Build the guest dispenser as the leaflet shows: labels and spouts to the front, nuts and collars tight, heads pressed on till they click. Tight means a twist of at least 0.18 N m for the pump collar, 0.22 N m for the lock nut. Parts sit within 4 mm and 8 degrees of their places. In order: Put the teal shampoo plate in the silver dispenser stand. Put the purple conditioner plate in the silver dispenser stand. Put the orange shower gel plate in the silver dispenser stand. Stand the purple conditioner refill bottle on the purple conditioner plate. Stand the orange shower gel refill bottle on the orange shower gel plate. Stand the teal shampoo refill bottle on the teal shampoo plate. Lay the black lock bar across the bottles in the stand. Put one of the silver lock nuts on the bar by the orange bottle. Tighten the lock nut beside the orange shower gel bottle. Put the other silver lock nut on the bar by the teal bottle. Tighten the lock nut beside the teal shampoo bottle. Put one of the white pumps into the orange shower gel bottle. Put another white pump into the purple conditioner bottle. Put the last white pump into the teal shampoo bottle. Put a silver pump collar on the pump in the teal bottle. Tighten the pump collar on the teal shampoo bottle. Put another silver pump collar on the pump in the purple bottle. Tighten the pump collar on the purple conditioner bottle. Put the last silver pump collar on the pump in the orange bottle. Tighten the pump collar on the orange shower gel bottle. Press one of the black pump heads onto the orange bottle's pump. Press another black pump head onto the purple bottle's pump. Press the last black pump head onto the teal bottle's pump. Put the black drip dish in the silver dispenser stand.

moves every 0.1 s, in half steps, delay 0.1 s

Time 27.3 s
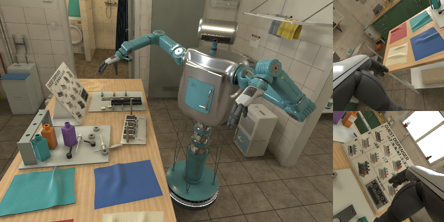C530 R408632598481598504414485452096t515488623i521606624m504606625e491575655 L577603417500600500572500570096t515512623i521394624m504394625e652598441

R528492544492534478500e522476505
R521494531496526483500e514482502
R513496519498516490500
hold
hold
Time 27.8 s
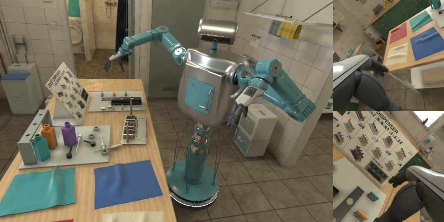C530 R415630609500600500402500480096t515488623i521606624m504606625e497569656 L577603417500600500572500570096t515512623i521394624m504394625e652598441

R500500500500500500500
hold
hold
R496508499
R487518500t500507502i500496501m500497500
R473534501t500502501i500498501m500498500
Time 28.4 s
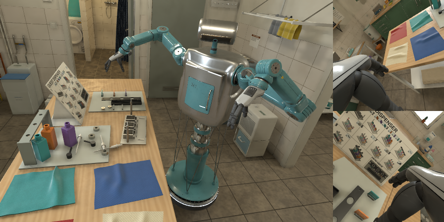C530 R415631609500600500402500480096t515488623i521606624m504606625e497569656 L577603417500600500572500570096t515512623i521394624m504394625e652598441

R460546501t500506501i500494501m500493500
R449558502t500509500i500490500m500488500
R442564504t500512500i500487500m500488500
R439570504i500489500m500488500
R436572504t500507499i500489500m500488500
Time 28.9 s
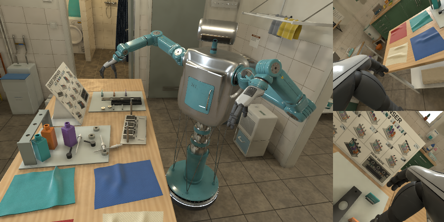C530 R402645610501600500402501480076t515502625i521591625m504593625e487577653 L577603417500600500572500570096t515512623i521394624m504394625e652598441

R438570503t500510500i500488500m500488500
R445568501t500513500i500489500m500488500
R460562498t500511500i500488500m500488500
R474554499t500510500i500489500m500488500
R489550501t500510500i500494500m500495500
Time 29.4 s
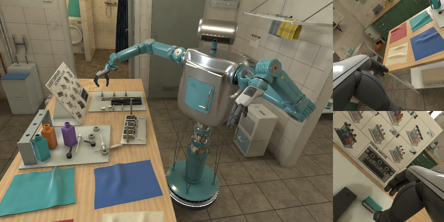C530 R389663610501600500402501480044t515516624i521574626m504575625e475591644 L577603417500600500572500570096t515512623i521394624m504394625e652598441

R497548500t500506500m500498500
R500538500t501510498i500492498m500496499
R501526498t500501500i500498500m500497500
R501512498t500504499i500497499m500498499
Rt501514497i500492498m500495499
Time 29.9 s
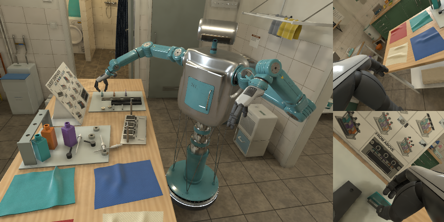C530 R388673610500600500402500480026t516526624i521566625m504568625e473596641 L577603417500600500572500570096t515512623i521394624m504394625e652598441

Rt499500500i500502500m500501500
R500500500m500501501
Rt499492502
Rt500501501i500498501m500496501
Ri500497501m500495500
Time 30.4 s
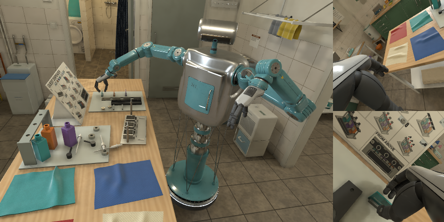C530 R388673610500600500402500480027t515526624i521568625m504568625e473596641 L577603417500600500572500570096t515512623i521394624m504394625e652598441

Rt500505500i500496500m500494500
Rt500505500i500494500m500494500
Rt500504500i500494500m500495500
Rt500504500i500495500m500494500
Rt500504500i500494500m500494500
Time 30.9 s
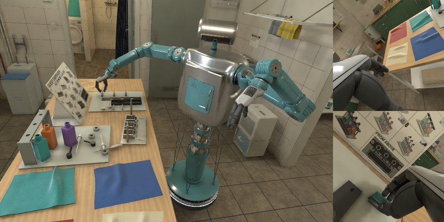C530 R388673610500600500402500480012t515533624i521560626m504559626e473596641 L577603417500600500572500570096t515512623i521394624m504394625e652598441

Rt500504500i500494500m500494500
Rt500504500i500494500m500494500
Rt500504500i500494499
Rt500503499i500497499m500498499
Rt501510496i499494497m500497497
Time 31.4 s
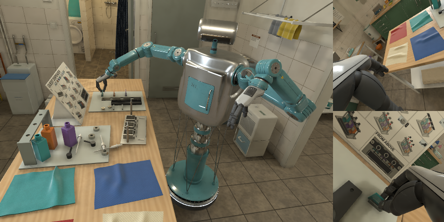C530 R388673610500600500402500480002t515536625i521553626m504553627e473596641 L577603417500600500572500570096t515512623i521394624m504394625e652598441

Rt502517493i499491496m500495496
Rt502518493i499489495m500494496
Rm501493497
R500498500
R500488500
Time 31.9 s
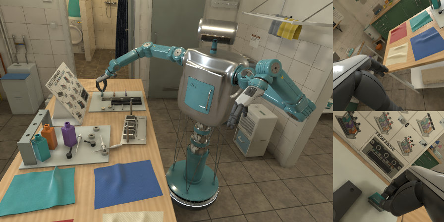C530 R388673610500600500402500480000t516538624i521552625m504553625e473596641 L577603417500600500572500570096t515512623i521394624m504394625e652598441

R502474501
R503452503
R506434499
R511432481
R520442457
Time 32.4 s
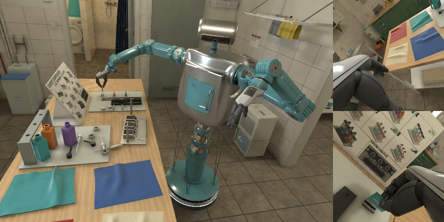C530 R389662609500600500402500480000t516538624i521552625m505552625e475592644 L577603417500600500572500570096t515512623i521394624m504394625e652598441

R531466432500502500500
R541490414500504500500
R544500407
R544500407498504499500
R546498411
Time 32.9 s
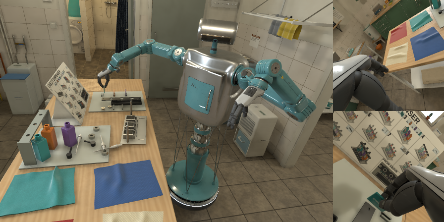C530 R399656589500600500402500482000t516538624i521552625m505552625e475591644 L577603417500600500572500570096t515512623i521394624m504394625e652599441

R549498413501502498500
R549498413501502498500
R546500414500504500500
R545502412e473534457
R548502412500502500500
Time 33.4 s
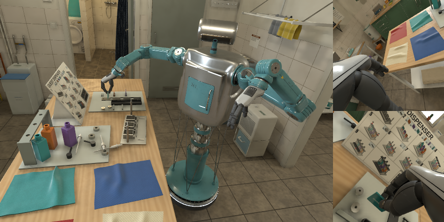C530 R411655566500600500401500486000t516538624i521552625m505552625e470599637 L577603417500600500572500570096t515512623i521394624m504394625e652599441

R547500409500502500500
R549500408500504500500
R549498408
R549498410500502500500
R551500415501502498500
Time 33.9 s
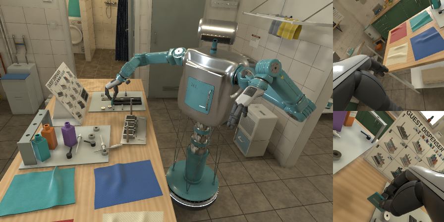C530 R424655542500600500401500488000t516538624i521552625m505552625e463610620 L577603417500600500572500570096t515512623i521394624m504394625e652598441

R551500417501504498500
R555500416e491522414
R559500414e495518412
R564500418500502500500e501520412
R564500420e508520413
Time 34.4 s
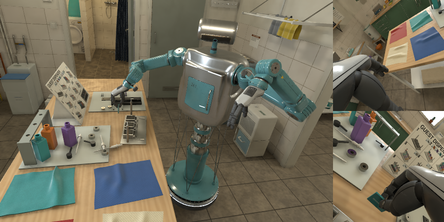C530 R439655520500600501400500490000t516538624i521552625m505552625e460617597 L577603417500600500572500570096t515512623i521394624m504394625e652598441

R563500422e513516412
R561502421e519512412
R561504421499502502500e523510413
R561502421e528506414
R560504425498502499500
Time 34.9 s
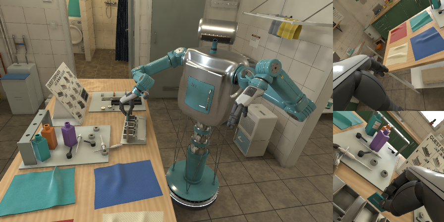C530 R455656499500600500400500492000t516538624i521552625m505552625e464621574 L577603417500600500572500570096t515512623i521394624m504394625e652598441

R553506430
R541516448
R524526468
R512530486
R505526497
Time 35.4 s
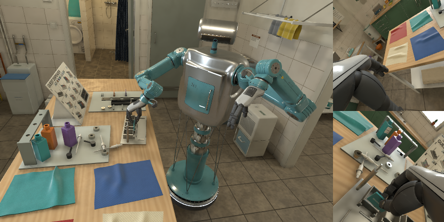C530 R466660485500600500400500493000t516538624i521552625m505552625e472623557 L577603417500600500572500570096t515512623i521394624m504394625e652598441

R502514501
hold
hold
R499504502500498503500
R496508502501496506500
R496512502500496503500
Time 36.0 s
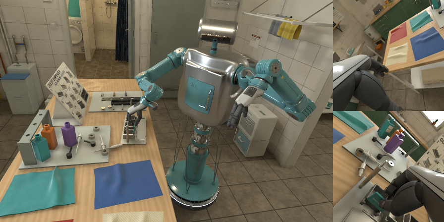C530 R466662485500600500400500492000t516538624i521552625m505552625e473625558 L577603417500600500572500570096t515512623i521394624m504394625e652598441

R496512502
R496514502500498500500i499491496
R497514500
R500516500
R501516498
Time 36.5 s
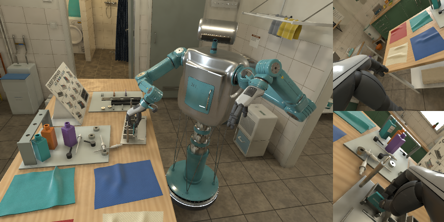C530 R465666486498600500401498490000t516538624i521552625m505552625e473626559 L577603417500600500572500570096t515512623i521394624m504394625e652598441

R500518500
R500518500
R500516500
R501514498
Re498498499
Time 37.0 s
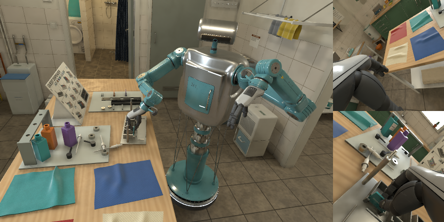C530 R465670486498600500401498490000t516539624i520553625m505552625e473628560 L577603417500600500572500570096t515512623i521394624m504394625e652598441

hold
R498500499
hold
hold
Rt500508497i500495498m500497498
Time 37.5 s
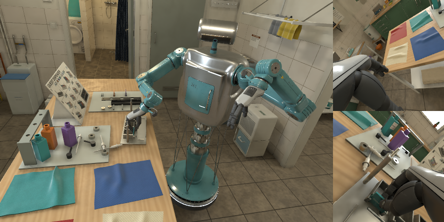C530 R465672486498600500401498490000t516539624i520553625m505552625e473628559 L577603417500600500572500570096t515512623i521394624m504394625e652598441

Rt500501500i500499500m500499500
Rt500499500i500501500m500501500
Rt500499500i500502500m500502500
Rt500498500i500502500m500503500
Rt500498500i500503500m500503500
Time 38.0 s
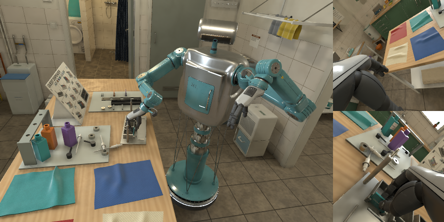C530 R465672485498600500401498490003t515536624i521555625m505554625e473628559 L577603417500600500572500570096t515512623i521394624m504394625e652598441

Rt500491500i500509500m500511500
Rt500489500i500512500m500513500
Rt500492500
Ri500506500
Rt500499500
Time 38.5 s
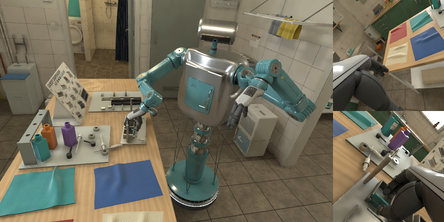C530 R465672485498600500401498490026t515526624i521567625m505568625e473628559 L577603417500600500572500570096t515512623i521394624m504394625e652598441

hold
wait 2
R500490500
R499476502
R495454503
R489440509
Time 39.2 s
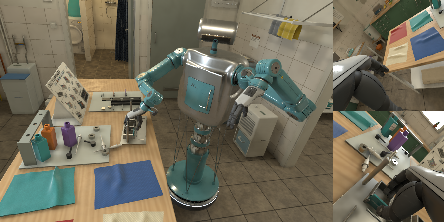C530 R465669486498600500401498490028t515526624i521568625m505568626e473627559 L577603417500600500572500570096t515512623i521394624m504394625e652598441

R475444533
R457460561e462480557
R446480577e461484577
R442492579
R439500576501498498500
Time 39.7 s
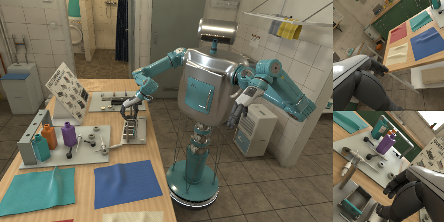C530 R457658497498600499401498490028t515526624i521568625m505568626e465622570 L577603417500600500572500570096t515512623i521394624m504394625e652598441

R436502577
R435500581
R438498586500500497500e487478593
R441496586e493472593
R445496584e498472590
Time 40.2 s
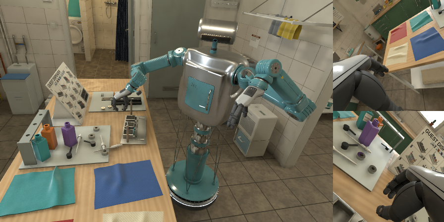C530 R440657518499600500401499489028t515526624i521568625m505568626e460619594 L577603417500600500572500570096t515512623i521394624m504394625e652598441

R458498590501498498500
R472498599
R488498602500498500500
R499502601500496500500
R502502598
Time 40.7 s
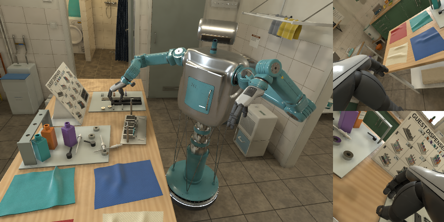C530 R431657543500600500401500487028t515526624i521568625m505568626e463610619 L577603417500600500572500570096t515512623i521394624m504394625e652598441

R502504598500498500500
R503504599500498500500
R503504602
R503504602501498498500
R503502602
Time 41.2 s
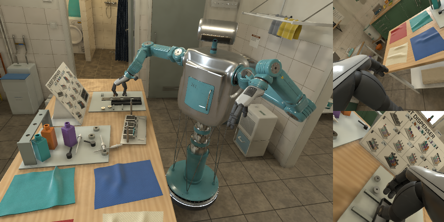C530 R431658569499600500401499485028t515526624i521568625m505568626e474593643 L577603417500600500572500570096t515512623i521394624m504394625e652598441

R502502603500496500500
R501502605e566430537
R499504601
R497504597498498499500
R497504597
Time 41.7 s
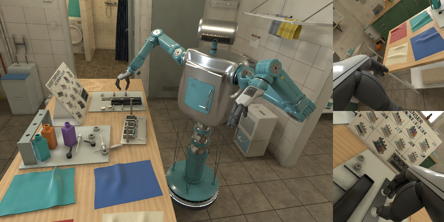C530 R432658596500600500402500482028t515526624i521568625m505568626e490573654 L577603417500600500572500570096t515512623i521394624m504394625e652599441

R498506592500498500500
R501520571
R501536545501498498500
R499548520
R501552506
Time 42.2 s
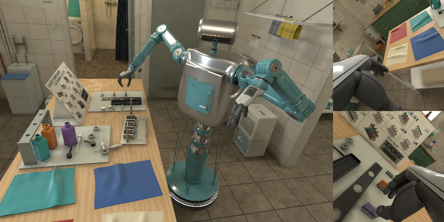C530 R432663617500600500402500480028t515526624i521568625m505568626e498567656 L577603417500600500572500570096t515512623i521394624m504394625e652599441

R502544501
R502530501
R500516500
hold
hold
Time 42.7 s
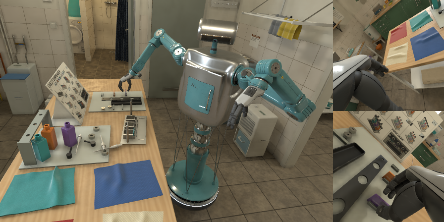C530 R432672618500600500402500480028t515526624i521568625m505568626e495574657 L577603417500600500572500570096t515512623i521394624m504394625e652599441

hold
Rt500505500i500496500m499494500
hold
Ri500496500
Rt500504500i500496500m500494499
Ri500496500m500494500
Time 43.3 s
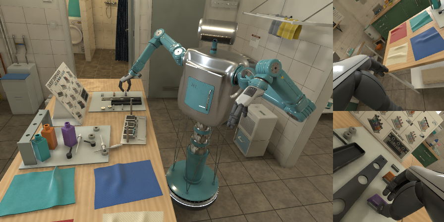C530 R432672617501600500402500480018t515530624i521564625m504563626e495574657 L577603417500600500572500570096t515512623i521394624m504394625e652599441

Rt500503500i500496500
Rt500503500i500495500m500495500
Rt500504500i500495500m500494500
Ri500495500m500494500
Rt500504500i500495500m500495500
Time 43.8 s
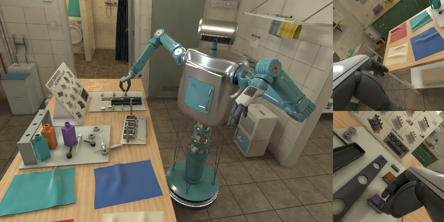C530 R432672618501600500402501480006t516535624i521557625m504554626e495574657 L577603417500600500572500570096t515512623i521394624m504394625e652599441

Rt499504500i500495500
Rt500501500i500498500
Rt500507498i500496498m501496498
Rt501514494i500493496m501494496
Rt502518493i499491495m501493496
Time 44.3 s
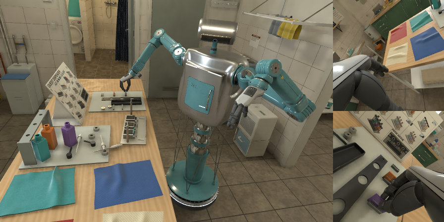C530 R432672618501600500402501480001t515536625i521552625m504552626e495574657 L577603417500600500572500570096t515512623i521394624m504394625e652599441

hold
Rt502517494i499491497m500492497
Ri500491497m500492496
hold
hold
R502488501
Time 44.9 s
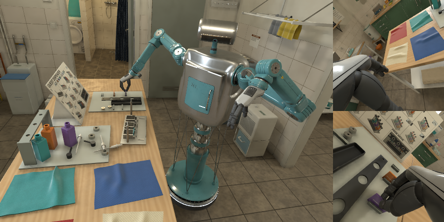C530 R432672617500600500402500480000t516538624i521552625m503551626e495574657 L577603417500600500572500570096t515512623i521394624m504394625e652599441

R503474500
R503452500
R502436494
R501430474
R498440449500502500500
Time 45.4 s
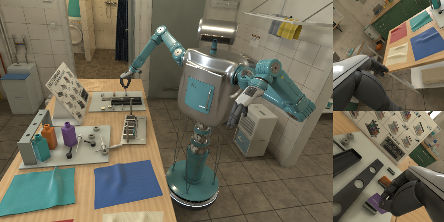C530 R432663617500600500402500480000t516538624i521552625m503551625e498567656 L577603417500600500572500570096t515512623i521394624m504394625e652599441

R496464424
R495488407500504500500
R497500398
R499500395499504502500
R501500396
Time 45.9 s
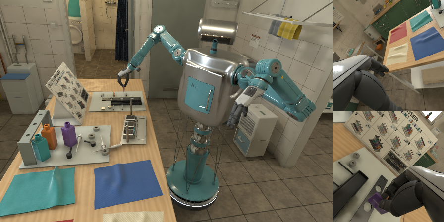C530 R431655597500600500402501482000t516538624i521552625m503551625e491569653 L577603417500600500572500570096t515512623i521394624m504394625e652599441

R499500398500502500500
R495502400500502500500
R493504400500504500500
R494504401
R497502404500504500500
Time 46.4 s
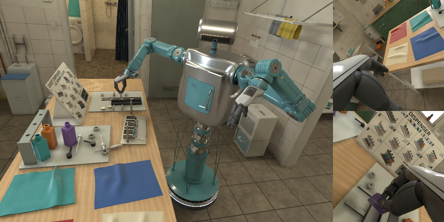C530 R431655570500600500401500485000t516538624i521552625m503551625e475591643 L577603417500600500572500570096t515512623i521394624m504394625e652599441

R500500403e456578416
R501500402500504503500
R506502403
R516506403500502500500
R530506408500502500500
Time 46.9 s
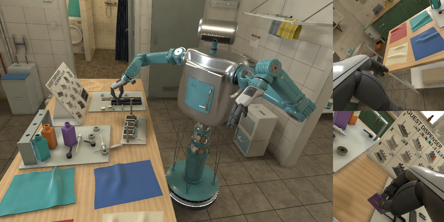C530 R431656544500600500401500489000t516538624i521552625m503551625e463612620 L577603417500600500572500570096t515512623i521394624m504394625e652598441

R546506414
R564504420e495528415
R574504427t500517494e501524418
R576502431e507524417
R574500434e511522418
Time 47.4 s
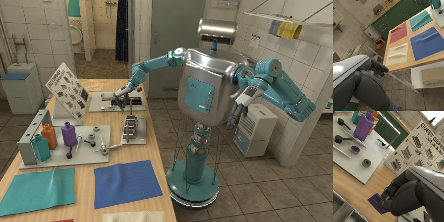C530 R444657522500600500401500490000t516538624i521552625m503551625e461622597 L577603417500600500572500570096t515512623i521394624m504394625e652599441

R571500440e516518422
R566502446e518516429
R550512459e517516446
R533522470e515516466
R516526484e512512486
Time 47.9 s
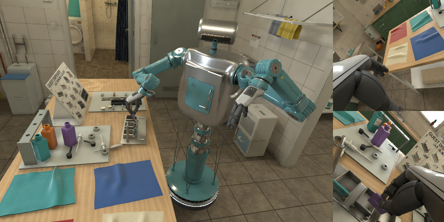C530 R462658507500600500401500490000t516538624i521552625m503551625e465627578 L577603417500600500572500570096t515512623i521394624m504394625e652599441

R505524497
R502514501
R500506500
hold
hold
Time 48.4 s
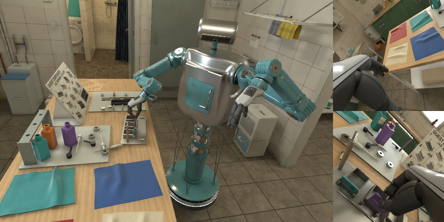C530 R464663505500600500401500490000t516538624i521552625m503551625e467629576 L577603417500600500572500570096t515512623i521394624m504394625e652598441

hold
R502500501499498502500
R503502500497494503500
R504502498496490505500
R504502498496490505500
R501508498497494503500
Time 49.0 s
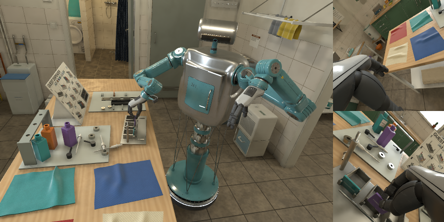C530 R465663505498600498401498486000t516538624i521552625m503551625e467629577 L577603417500600500572500570096t515512623i521394624m504394625e652598441

R500514500
R497514500499498502500
R497514500
R500516500
R501518498
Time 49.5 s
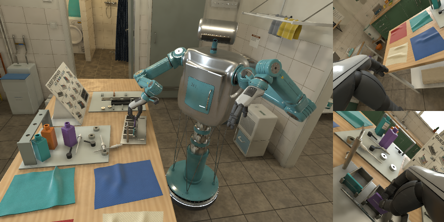C530 R464666505496600497402496482000t516538624i521552625m503551625e467630579 L577603417500600500572500570096t515512623i521394624m504394625e652598441

R501518498
R500518500
R500516500
R501516498
hold
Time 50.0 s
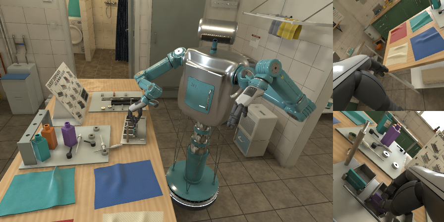C530 R464670505496600497402496482000t516538624i521552625m503551625e468632580 L577603417500600500572500570096t515512623i521394624m504394625e652598441

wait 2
Rt500509497i500495498m501496498
Rt500499500i500499500m500499500
Ri500501500m500501500
Rt500498500i500502500m500502500
Rt500498500i500502500m500502500
Rt500498500i500503500m500503500
